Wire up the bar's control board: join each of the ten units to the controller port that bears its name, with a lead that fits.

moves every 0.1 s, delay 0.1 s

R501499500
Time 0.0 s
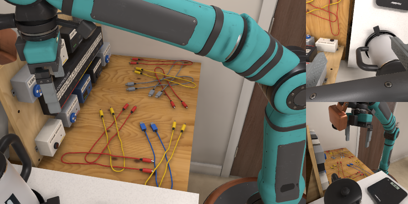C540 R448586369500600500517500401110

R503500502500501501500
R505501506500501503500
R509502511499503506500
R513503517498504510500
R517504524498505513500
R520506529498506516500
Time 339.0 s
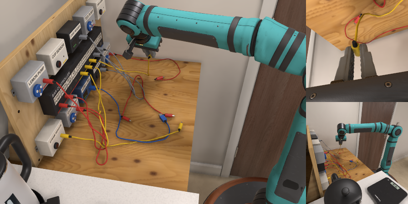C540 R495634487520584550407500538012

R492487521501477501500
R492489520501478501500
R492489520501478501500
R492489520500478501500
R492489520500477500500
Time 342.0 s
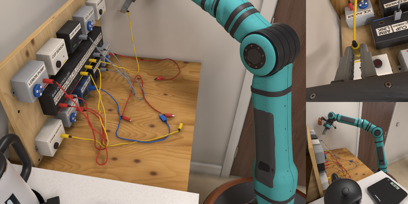C540 R465613539447584512477500403012

R475498510
R481498505500499501500
R489499502
R495498500
hold
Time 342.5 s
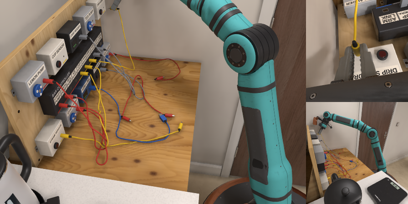C540 R455612543447584510481500402012

hold
hold
hold
hold
hold
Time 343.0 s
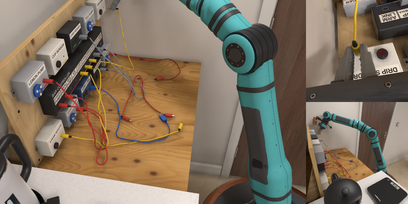C540 R455612543446584510481499402012

hold
R501498500
R500498500
R498498500
R496498500
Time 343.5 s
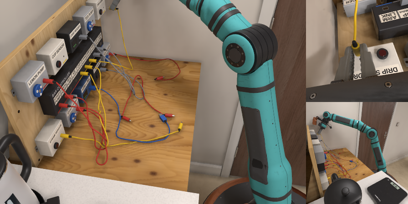C540 R455612544446584510481499402012

R495497500
R495497501
R496497501
R497498501
R498498500
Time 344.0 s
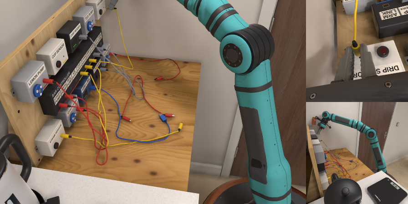C540 R452612544447584510481499402012

R498498500
hold
R500499499500500499500
hold
hold
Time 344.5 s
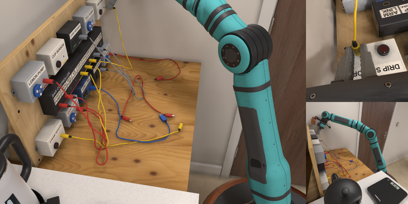C540 R451612544447584510481499402012

hold
R500498500
hold
R499498500
R498498500501500501500
R497498500
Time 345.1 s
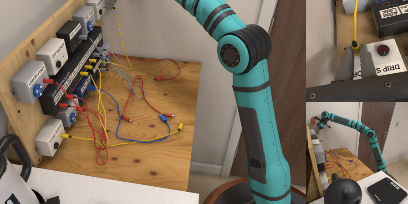C540 R451612544448585510481499402012

R496499500
R495499501
hold
R497499501
hold
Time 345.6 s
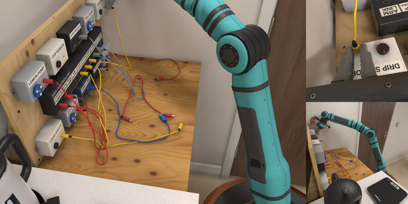C540 R450612544447584510481500402012

hold
hold
R499499500
R498499500
R497499501
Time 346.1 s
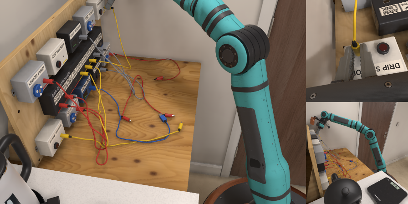C540 R450612544447584510481500402012

R496499501
R495499501
R494499501
R494499501
R494499502
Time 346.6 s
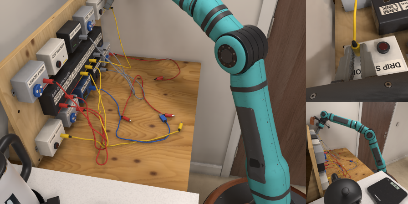C540 R449612545447584510481500402012

R495499501
R494499502
hold
R494499502
hold
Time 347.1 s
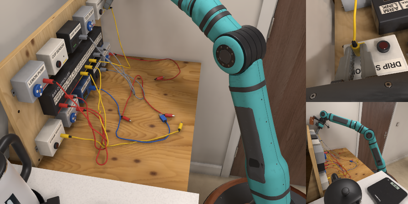C540 R448612545448585509481499402012

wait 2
R496499501
R497499501
R499499500
R500499500
R502499500
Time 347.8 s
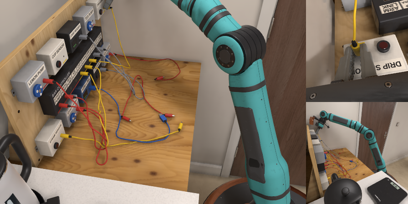C540 R448612545448585510481500402012

hold
R503499499
hold
hold
hold
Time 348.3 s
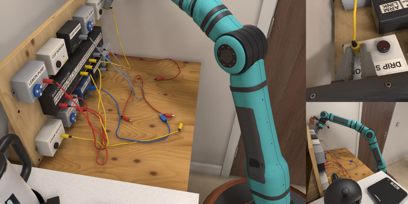C540 R448612545447584510481500402012

R502498499500500499515
R502498499500500499510
hold
R502498499
hold
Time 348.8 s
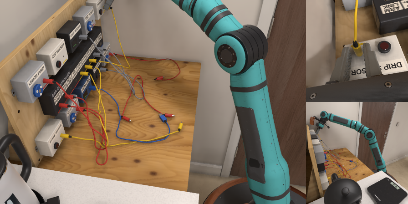C540 R448612545447584510481500402022

R503497499
R505495498
R508493497
R510490497
R513488497
R514487497
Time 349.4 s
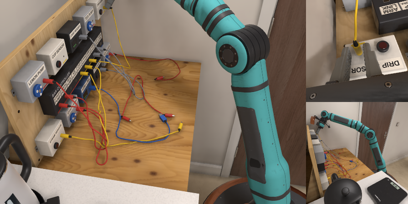C540 R450611544447584510481500402022

R514488497
R514489497
R511491497
R509492498
R506494498
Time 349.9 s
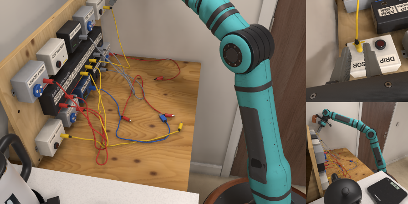C540 R455607544447584510481500402022

hold
R503497499
hold
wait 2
R506499492500498499500
R512500485499497498500
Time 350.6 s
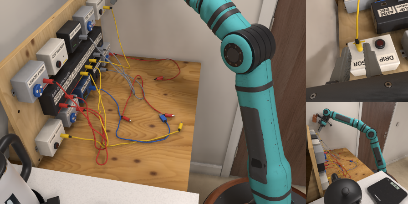C540 R456606544447584510481500402022

R520501474499494496500
R527501465499492494500
R535503455499489492500
R540503447500487491500
R543505441500484490500
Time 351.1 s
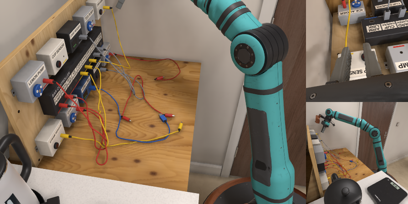C540 R464607533452588505490500400022

R543506439500482490500
R536508444500479490500
R528509450500477490500
R518510458501476492500
R511510464501475493500
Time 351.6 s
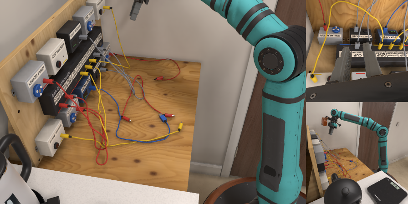C540 R478610511464593495516501401022

R506510468501474494500
R504511470501474494500
R503511471502474494500
R504510471502475495500
R504510471503475495500
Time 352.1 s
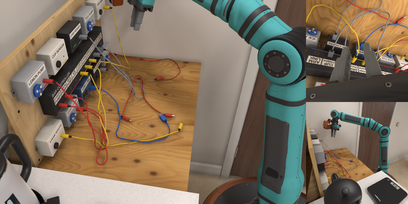C540 R479615500475596487548500412022

R504510471503475495500
R503510471503474496500
R503511472503474496500
R504511472504474496500
R504511472504475497500
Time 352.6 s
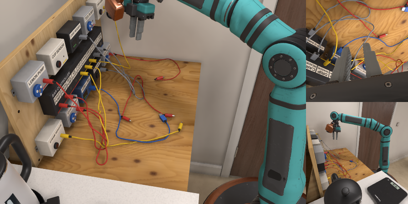C540 R480620489485598484574500433022

R504510472505475497500
R503510473505475497500
R503510474505474497500
R503510474505474498500
R503510474505474498500
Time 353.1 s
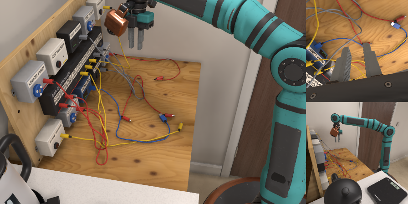C540 R481624479495599487592500462022

R503510473505475499500
R503510473505475499500
R502510473505475499500
R502510473505474500500
R501511473505474500500
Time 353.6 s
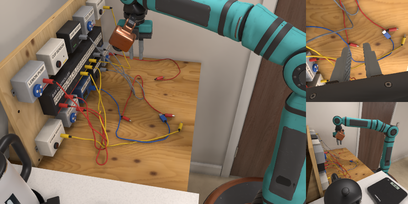C540 R481628469500600493600500495022

R502510473505474501500
R502510473506475501500
R502510474505475501500
R501510474505475502500
R500512474505474502500
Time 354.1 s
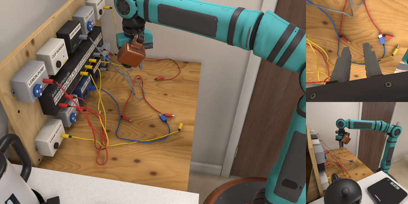C540 R481633459500600500596500529022

R498517474505474503500
R495525476505474503500
R491535478505475503500
R487547480504475503500
R484555482504476503500
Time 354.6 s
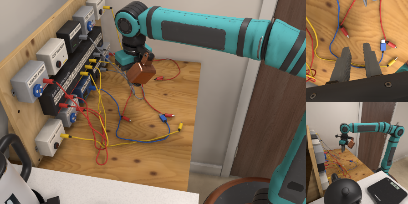C540 R479642450496600506581500559022

R483559485503478504500
R483559488503481503500
R486553492502486503500
R489546496501491502500
R493536499
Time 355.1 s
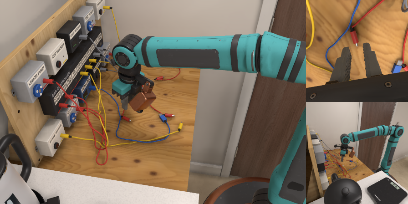C540 R473664445490599509563499578022

R495527501
R498517501
R499508500
hold
hold
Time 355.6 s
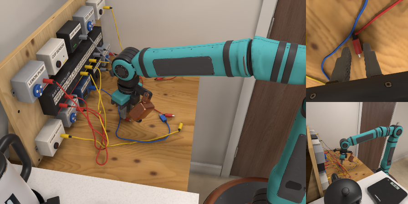C540 R471673445489599508560500580022

hold
R501500500499500498500
R501501500497500496500
R501503500495500493500
R501505499493500491500
R501506499492500489500
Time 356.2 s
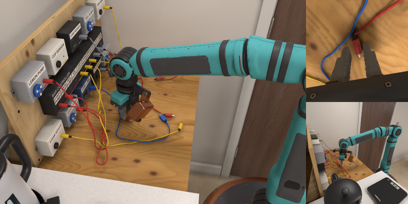C540 R471674445493600505560500580022

R501508499491500489500
R501508499493501491500
R501508500
R501507500
R502506500
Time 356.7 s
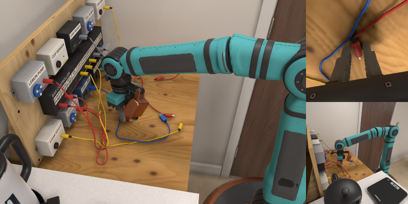C540 R471678445505600496561500579022

hold
R501501499
hold
R501499499500500500478
hold
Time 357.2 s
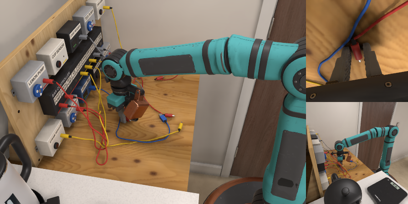C540 R471679445506600496561500579020

hold
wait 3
R501494499
R502490499
R505484497500504500500
R509480495500508500500
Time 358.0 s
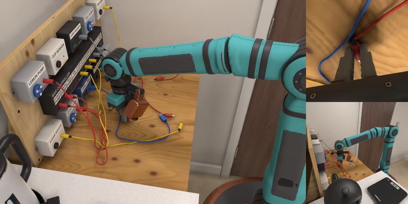C540 R471678445506600496561500579012

R516478492500515500500
R521478490500520500500
R520481491499523499500
R516487493497525498500
R511492496495525497500
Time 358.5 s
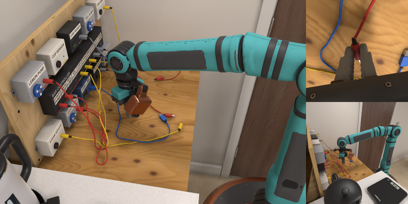C540 R477670442505600494577500564012

R507496498494525496500
R506498499494525496500
R505499499494525497500
R504498499493525498500
R504498499493525498500
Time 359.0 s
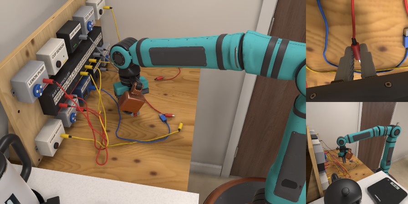C540 R479670442506599485594500535012

R503498499493525499500
R503499499493525499500
R502500499494525500500
R501500499494525500500
R500501499495525500500
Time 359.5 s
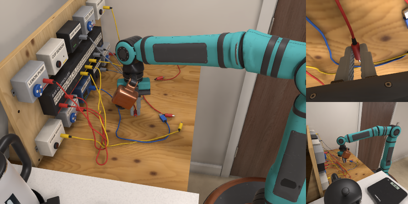C540 R480670442501597475600500502012

R500501499495525501500
R500501499495525501500
R500501499495525502500
R500502500495525502500
R499502500496525502500
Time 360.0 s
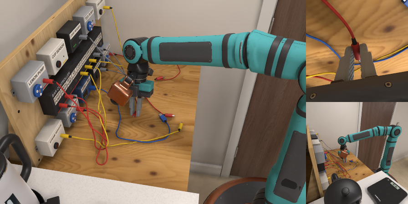C540 R480670442490595469595500469012

R499502500496526502500
R499501500497526502500
R499502499498526502500
R498502499499526502500
R497503498499526501500
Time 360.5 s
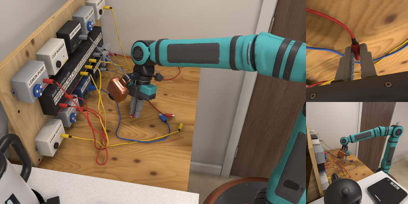C540 R479672442478593470579499439012

R497503498500526501500
R498502498500526501500
R498502498500526501500
R499503499500526501500
R498503499500525500500
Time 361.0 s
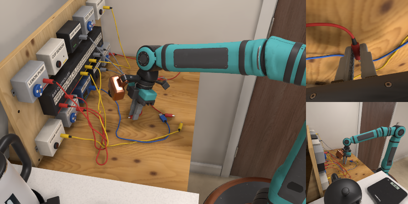C540 R478673442468593479554499416012

R498502499501524500500
R499502499501523500500
R499504499501520500500
R500505499500517500500
R500508499500513500500
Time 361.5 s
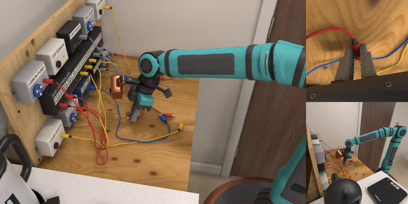C540 R477675442464593490526500403012

R500508499500509501500
R501506500
R501503500500503500515
R501500500500501500505
hold
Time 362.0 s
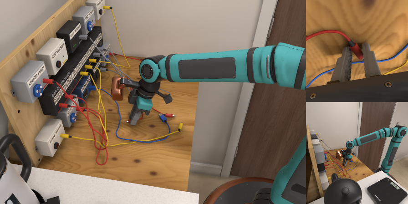C540 R477678442463593494516500401025

hold
hold
hold
hold
R501500499500498500500
R500500499500496500500
